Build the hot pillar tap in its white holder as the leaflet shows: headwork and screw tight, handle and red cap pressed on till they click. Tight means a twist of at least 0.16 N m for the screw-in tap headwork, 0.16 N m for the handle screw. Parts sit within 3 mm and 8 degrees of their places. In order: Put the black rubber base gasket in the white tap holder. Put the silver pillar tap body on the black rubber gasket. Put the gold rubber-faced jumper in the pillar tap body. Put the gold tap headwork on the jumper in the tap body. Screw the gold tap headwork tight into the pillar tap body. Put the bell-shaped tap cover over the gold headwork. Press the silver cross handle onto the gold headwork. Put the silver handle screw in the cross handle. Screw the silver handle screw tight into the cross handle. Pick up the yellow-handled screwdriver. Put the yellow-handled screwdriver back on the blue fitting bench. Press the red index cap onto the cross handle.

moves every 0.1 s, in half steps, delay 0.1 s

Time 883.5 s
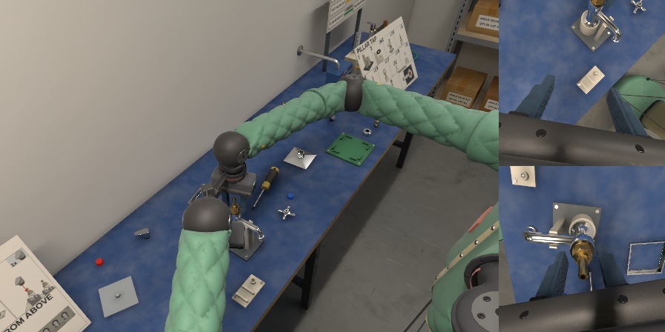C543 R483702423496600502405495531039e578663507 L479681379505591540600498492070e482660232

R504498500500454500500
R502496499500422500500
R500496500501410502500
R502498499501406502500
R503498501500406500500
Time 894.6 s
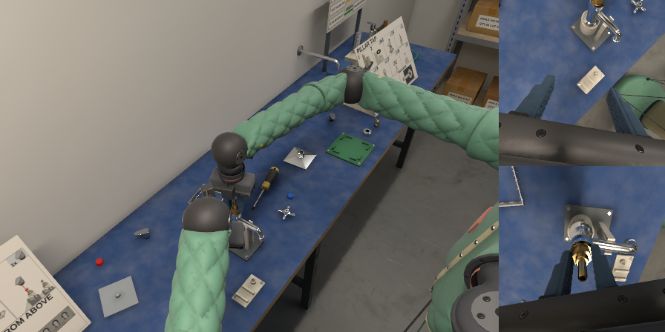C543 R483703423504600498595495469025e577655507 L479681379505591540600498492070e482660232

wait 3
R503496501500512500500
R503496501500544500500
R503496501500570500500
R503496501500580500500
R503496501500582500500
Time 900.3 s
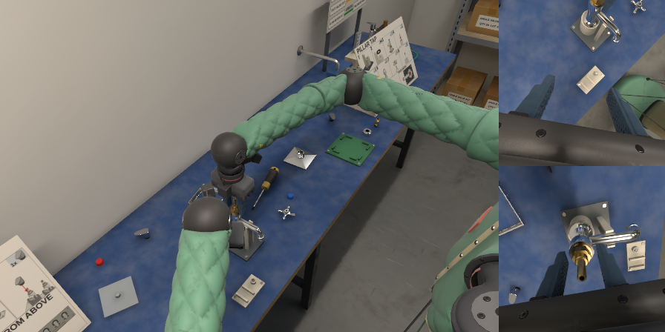C543 R483703424504600496580495441039e577656507 L479681379505591540600498492070e482660232

hold
R502496499
hold
R503496501500500500500
hold
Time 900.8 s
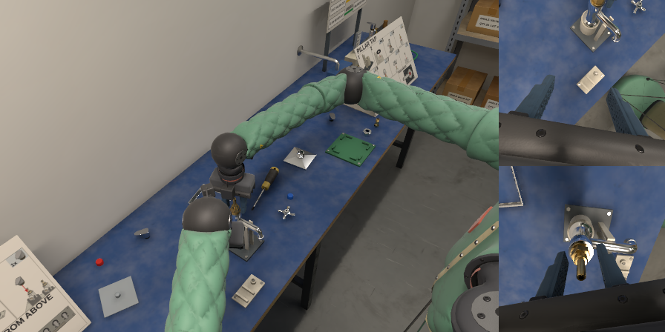C543 R483703423505600498595495469039e577656507 L479681379505591540600498492070e482660232

hold
R503498501500500500497
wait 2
R504496498500500500497
R504496498500500500497
R503496501500500500497
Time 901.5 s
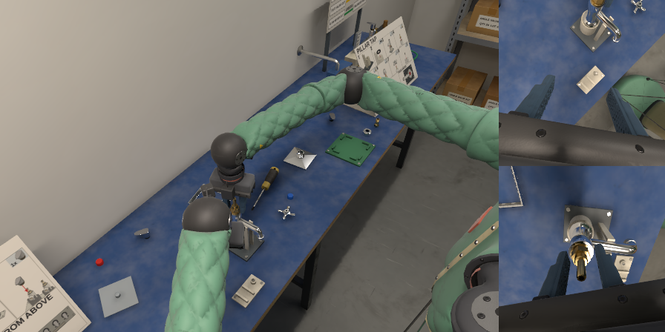C543 R483703423505600498595494469034e577656507 L479681379505591540600498492070e482660232

R503496501501500502497
R503496501501500502497
R504498500500500500497
R503498501500500500497
R503498501500500500497
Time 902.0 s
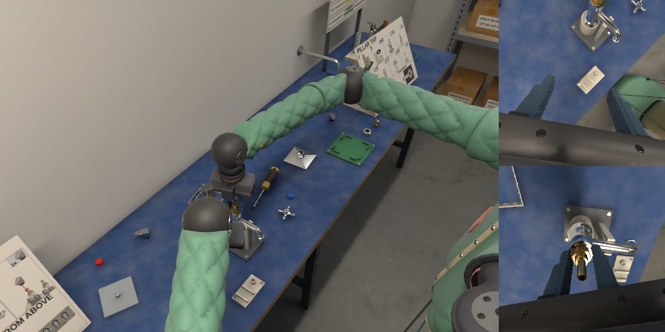C543 R483703423505600498595495469026e577656507 L479681379505591540600498492070e482660232

R502496499500500500497
hold
R504496500498500501497
hold
R504496500500500500500
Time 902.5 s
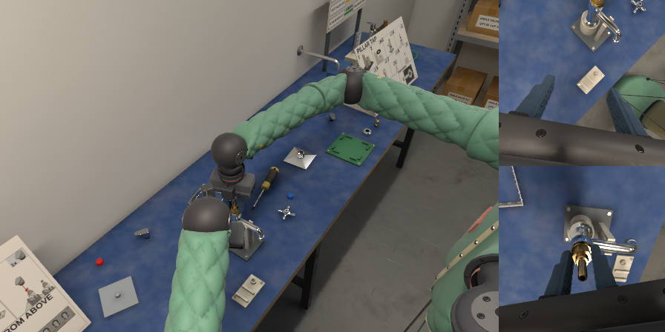C543 R483703423505600498595495469025e577656507 L479681379505591540600498492070e482660232

hold
hold
hold
R503496501500508500500
R503496501500536500500
R503496501500566500500
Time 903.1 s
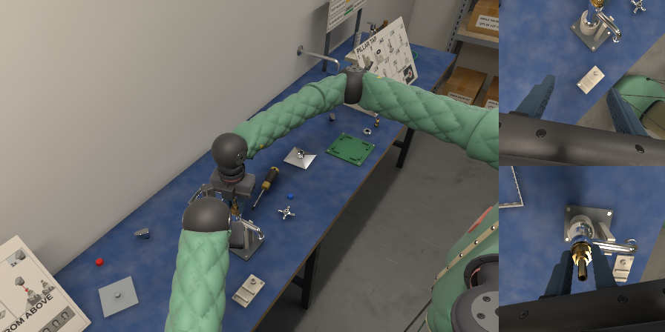C543 R483703423504600498594495467025e577656507 L479681379505591540600498492070e482660232

R502496499500582500500
R502496499500582500500
R504496500500582500500
R504496500498582501500
R502498499498582501497
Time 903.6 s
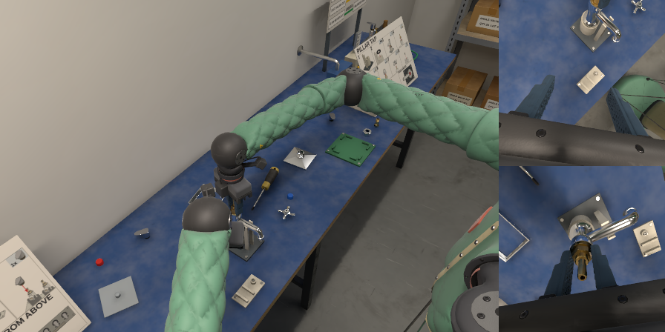C543 R483703423502600496553495415025e577657507 L479681379505591540600498492070e482660232

R502498499500582500497
R503498501500582500497
R503498501500500500500
hold
R502496499500478500497
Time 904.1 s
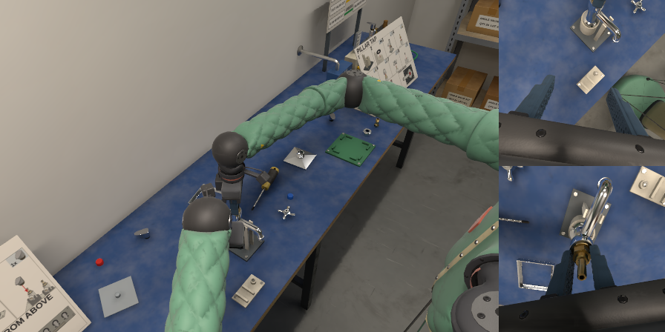C543 R483703423499600495493495400023e578659507 L479681379505591540600498492070e482660232

hold
hold
R503496501500500500517
hold
hold
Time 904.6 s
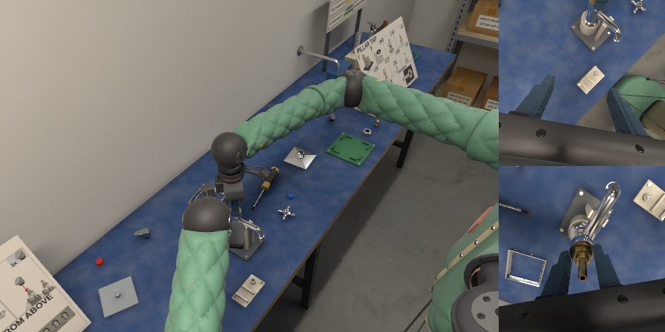C543 R483703423500600495511495401039e578659507 L479681379505591540600498492070e482660232

hold
hold
R504498500500492500500
R504498500500458500500
R504498500500424500500
R503496501500406500500
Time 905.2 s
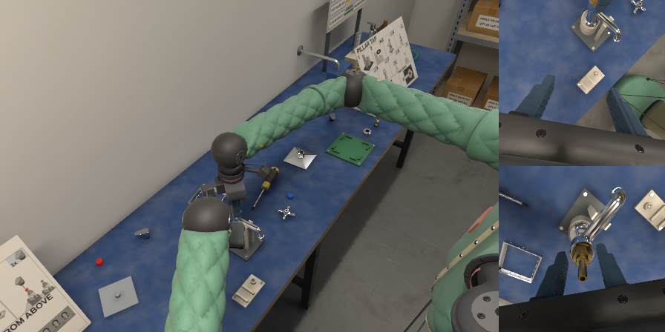C543 R483703423501600495531495405039e577659507 L479681379505591540600498492070e482660232

R503496501500404500500
R503496501498406501500
R504498500498414501500
R505498502500446500500
hold
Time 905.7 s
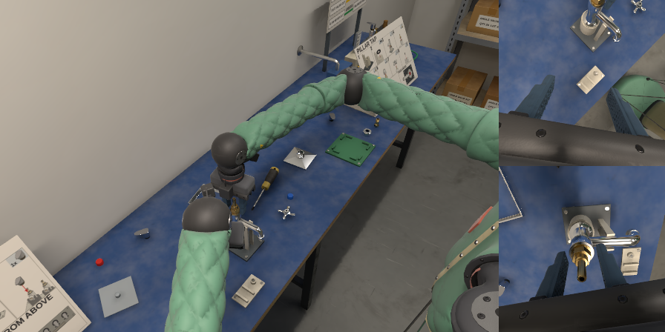C543 R483703423504600497590495457039e577657507 L479681379505591540600498492070e482660232

R503496501500498500500
hold
hold
R502496499501500502497
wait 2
R504498500500500500497
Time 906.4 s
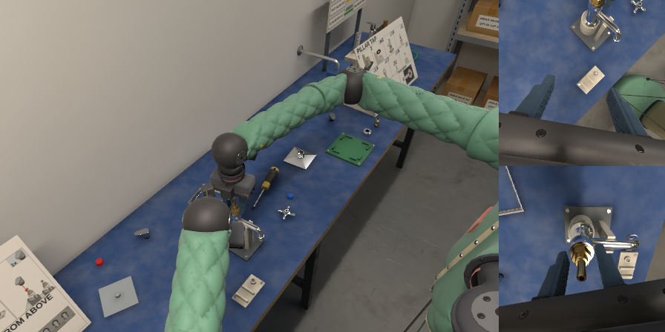C543 R483703423504600498592495460036e577656507 L479681379505591540600498492070e482660232

hold
R503498501500500500497
hold
R503496501500500500497
hold
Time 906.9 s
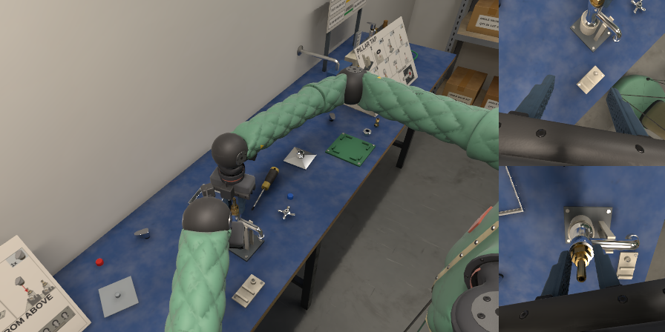C543 R483703423504600498592495460030e577656507 L479681379505591540600498492070e482660232

R503496501500500500497
hold
R504498500500500500497
hold
R504498500498500501497
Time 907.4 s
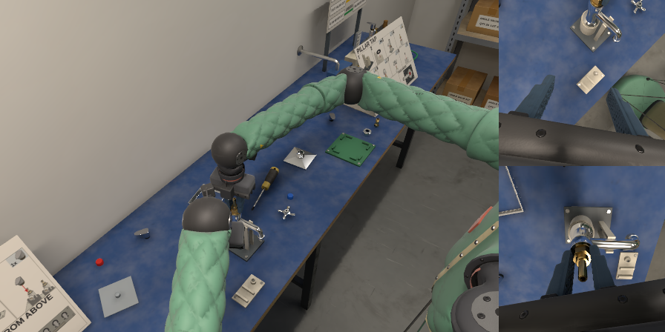C543 R483703424504600498592495460022e577656507 L479681379505591540600498492070e482660232

hold
R503498501500500500500
hold
hold
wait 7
R503496501500502500500
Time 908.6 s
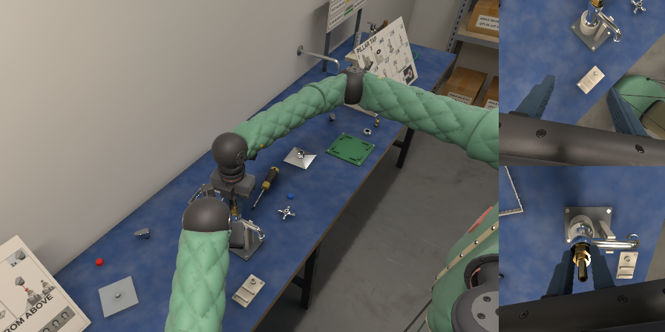C543 R483703424504600498591495460022e577656507 L479681379505591540600498492070e482660232

R503496501500510500500
R504498498500518500500
R504496498500522500500
R504496498500522500500
R502496499500520500500
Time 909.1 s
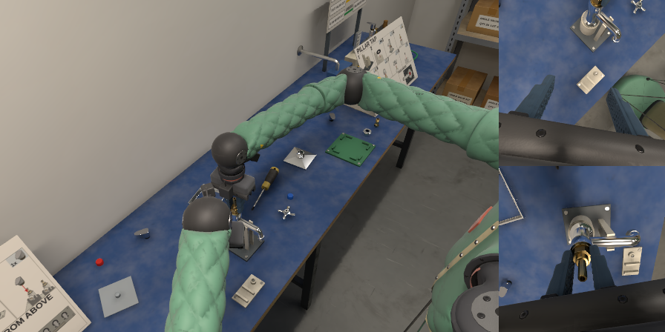C543 R483703424504600497586495449022e577656507 L479681379505591540600498492070e482660232

R503496501500514500500
R503496501500500500500
hold
hold
hold
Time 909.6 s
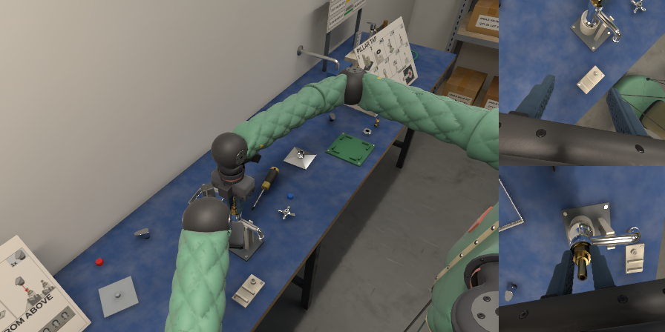C543 R483703424504600497583495445022e577656507 L479681379505591540600498492070e482660232

hold
R504498500500500500517
hold
hold
R502496499
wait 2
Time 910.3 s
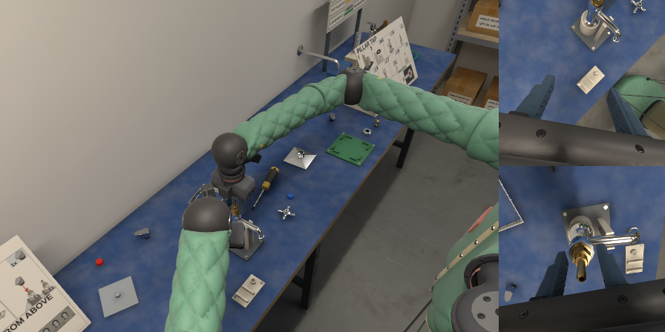C543 R484703424504600497583495445039e577656507 L479681379505591540600498492070e482660232

R504468503500500500511
R504438504
R505422502
R504432500
R504454500
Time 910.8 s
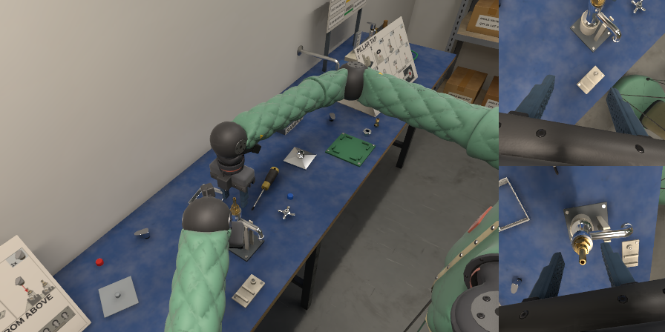C543 R484693424504600497583495445050e577651507 L479681379505591540600498492070e482660232

hold
hold
hold
R509494522500500500503
R515492548503500501500
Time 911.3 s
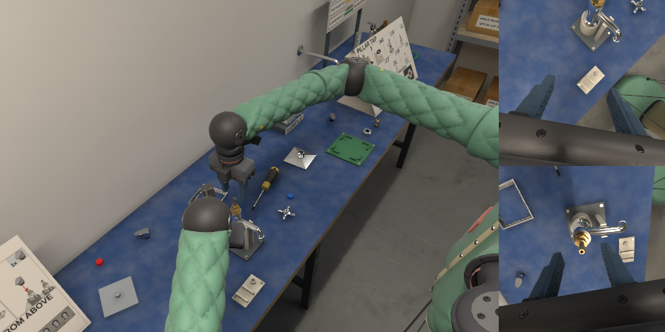C543 R484688424504600497583495445050e577649507 L479681379505591540600498492070e482660232

R522490576504502500500
R527490591505502497500
R529490599505502497500
R528492598505502497500
R536498596505502497500
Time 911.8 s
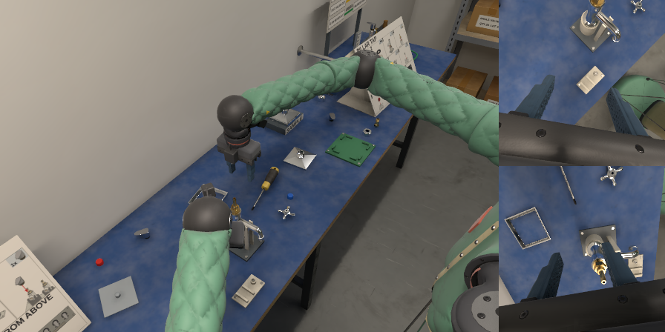C543 R489687443505600501583496444053e588647516 L480681379505591540600498492070e482660232

R544502594504502496500
R549504590506500495500e557478534 Le496508506
R549504590507500496500e557456530
R547502591507502496500e559472529
R548506592504502496500e558496527
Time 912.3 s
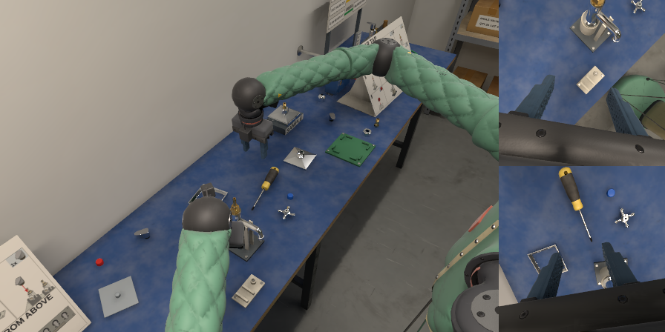C543 R498687465508600505582496443053e605641526 L479681379505591540600498492070e482660232

R545506591504500496500
R544506590507500496500
R544506590507502496500
R545504591506502495500
R546504589506502495500
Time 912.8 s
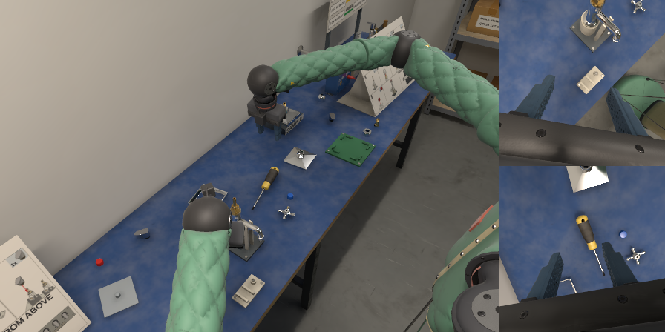C543 R511690491512599511581496442053e622640533 L479681379505591540600498492070e482660232

R548506583507500496500
R551506584505500497500
R551506584505500497500
R551506589506502495500e547498510
R549506590506502495500
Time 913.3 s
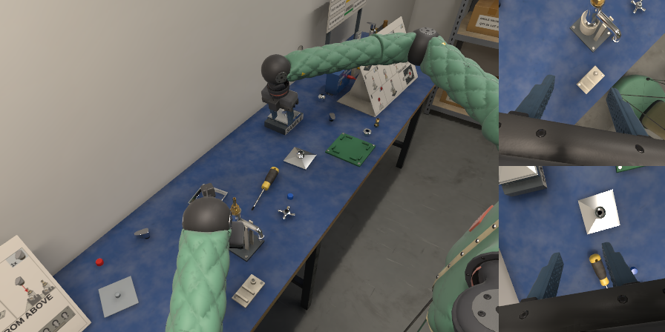C543 R523692514516598515581496441053e638641537 L480681379505591540600498492070e482660231

R546502593507502496500
R545502591507500496500
R546506589506500495500
R547508591504502496500
R549510590505502497500
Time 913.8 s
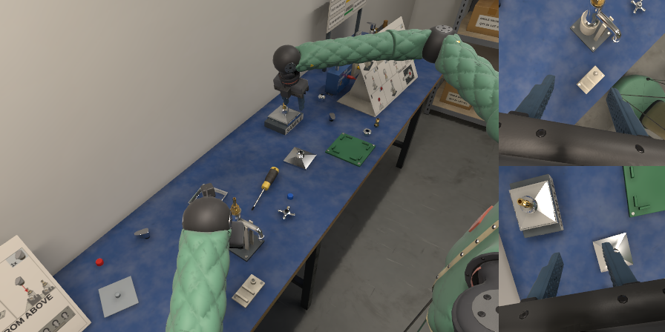C543 R534693535520596520580496440053e651640539 L479681379505591540600498492070e482660231

R550508587507500496500e530502503
R547506586507500496500e523500502
R543504588507502496500e516502501
R543508588507502496500e512506501
R542508589507500496500e513502500
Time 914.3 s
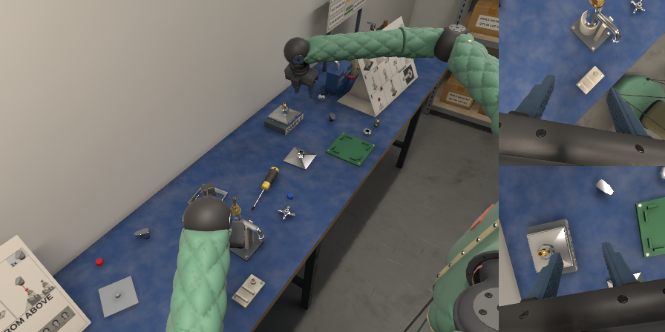C543 R547696561524594525579496439053e662641540 L480681379505591540600498492070e482660231

R543504592507500496500
R545504591504500496500
R545502591505502497500
R544512585507502496500
R540532576
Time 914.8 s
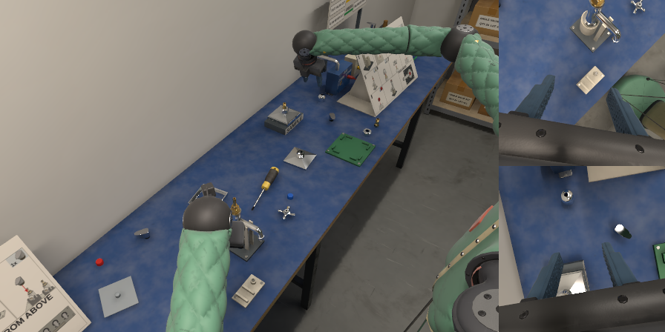C543 R558699585527592529578496438053e668641540 L480681380505591540600498492070e482660232

R533552566
R527568560
R522568554
R517554539
R513534527
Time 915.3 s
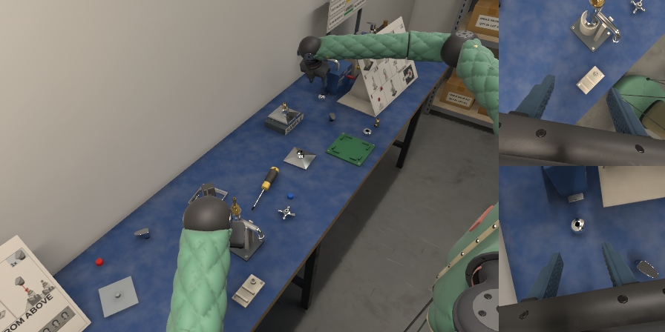C543 R566713603529591530578496437053e670647540 L480681380505591540600498492070e482660232

R508514512
hold
hold
R501496497
hold
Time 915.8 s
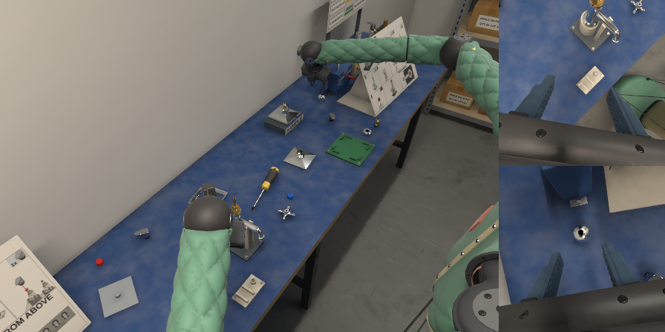C543 R568718607529591531578497437053e670648540 L480681380505591540600498492070e482660231

hold
hold
hold
R498496496
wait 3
R505506502
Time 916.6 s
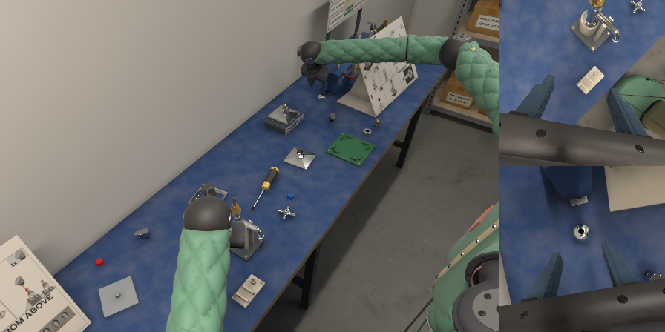C543 R567718607529591531578497437053e670648540 L480681380505591540600498492070e482660232

R509516505
R512528510
R511534513
R511536513
R512534512502500499500
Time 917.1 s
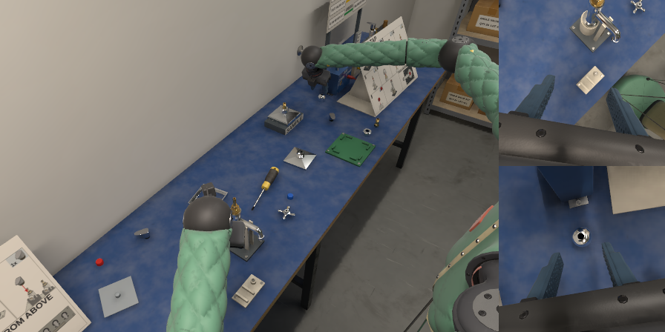C543 R569724609529591531578497438053e670651540 L480681380505591540600498492070e482660232

R511524508
R509518505
R505506502
hold
hold
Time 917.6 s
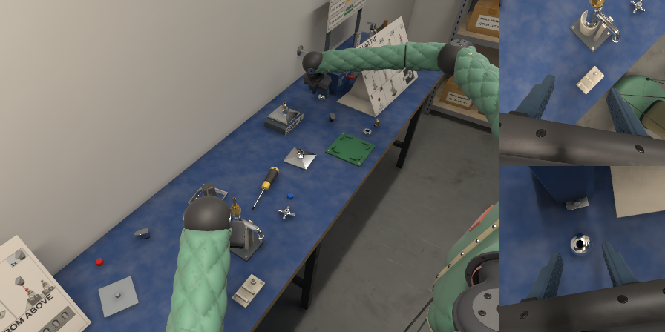C543 R571731611529590531578497437053e670653540 L480681380505591540600498492070e482660231

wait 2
R502498499500500500493
R503502501
R505506502
R506506504
R506506504
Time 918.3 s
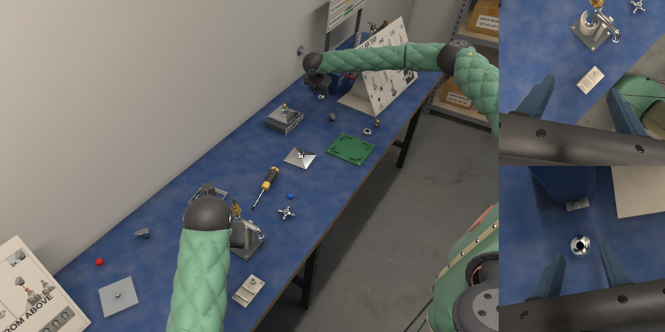C543 R572732612529590531578497437046e669654540 L480681380505591540600498492070e482660232

R506506504
R505508502
R504508503
R504508503
R504506504
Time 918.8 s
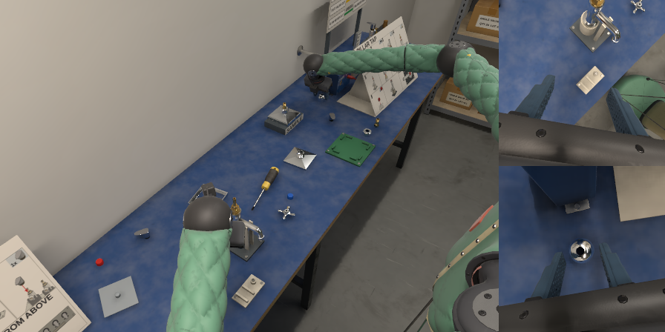C543 R573735614529590531578497437046e669655540 L480681380505591540600498492070e482660232

R504506503
R504506503
R504506503
R504504503
R503504501
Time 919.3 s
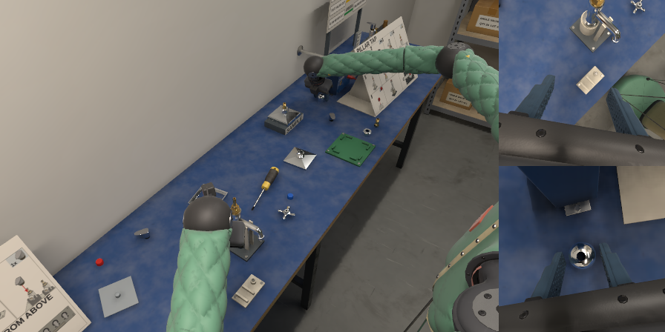C543 R573737615529590531578497437046e669656540 L480681380505591540600498492070e482660232

R503502501
hold
hold
R501496497500500500496
hold
hold
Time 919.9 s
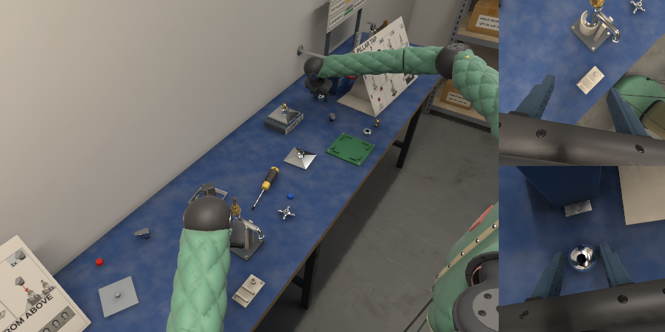C543 R574738615529590531578497438046e669656540 L480681380505591540600498492070e482660232

R502496499500500500496
hold
R501496497500500500496
hold
R501496497500500500496
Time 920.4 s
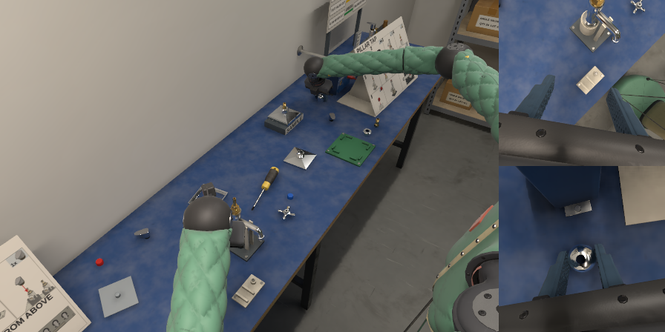C543 R574738615529590531578496438034e669656540 L480681380505591540600498492070e482660232

hold
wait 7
R499474494
R495448489
R486426480
R479416470
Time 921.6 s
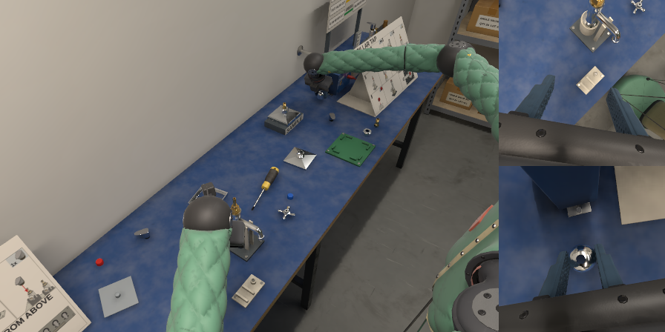C543 R573734614529590531578497438034e670654540 L480681380505591540600498492070e482660232

R472418456
R468426444500500500500
R469430437
R472428434
R473430433500498500500
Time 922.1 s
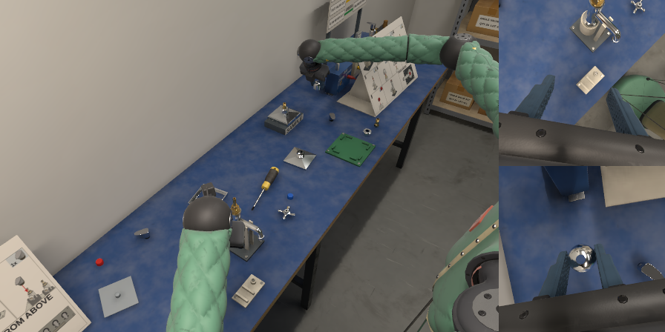C543 R566714603529590532578497438034e670648540 L480681380505591540600498492070e482660232

R469434428500494500500
R469454424500484500500
R467470420497472499500
R465480415497466499500e487490500
R461480412500464500500
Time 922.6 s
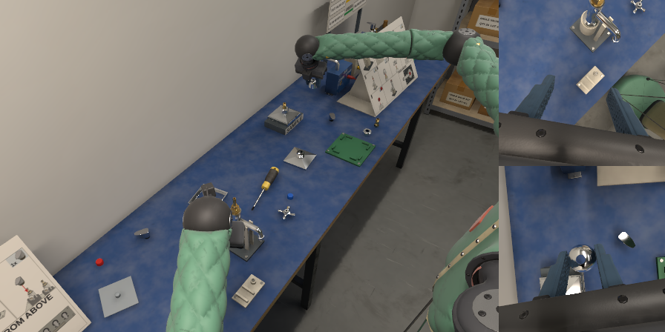C543 R558701584525590535585497447034e670644540 L480681380505591540600498492070e482660232

R461482412500464500500
R461486417498466501500
R460486415498466501500
R463486416500466500500
R463486411500466500500e469496500
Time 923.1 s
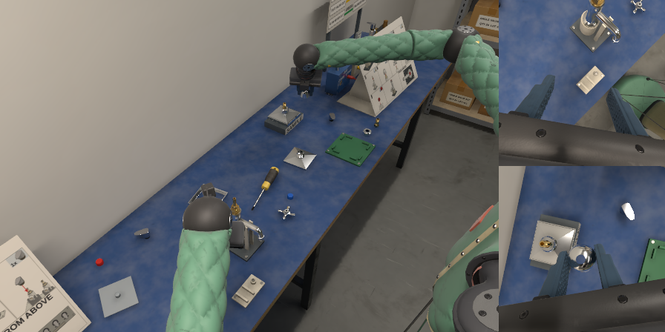C543 R545697559511590541598497480034e669642540 L480681380505591540600498492070e482660231

R463488407500466500500e469492500
R460486406498466501500e462492499
R461484408498466501500
R460482410498464501500
R462484414500464500500
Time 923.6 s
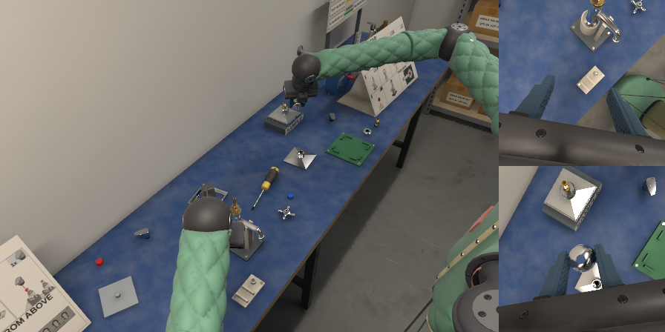C543 R535694535498590543599497512034e663640540 L480681379505591540600498492070e482660232

R461484412500466500500
R464486409500466500500
R462488405498466501500e448492494
R464488409498466501500
R462486405500464500500
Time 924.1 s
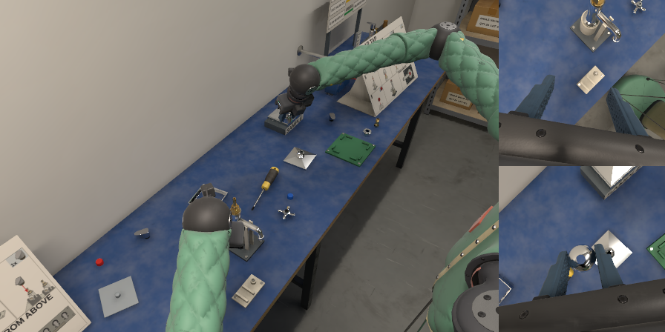C543 R524691511485591540591497542034e653638539 L480681379505591540600498492070e482661232

R464484409500466500500
R466482408498466501500
R469482410498466501500
R468482409498464501500
R465482406500464500500e437494486
